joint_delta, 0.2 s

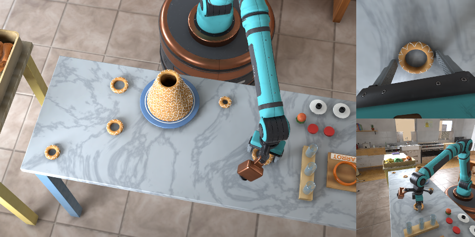R joints -28 26 85 0 69 32, 795 394 14, 0 0 -100, 7 100 0, 91. Camera 1485 315 1620, -41 -15 -90, -33 95 -1

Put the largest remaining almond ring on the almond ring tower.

R501500499504499498497
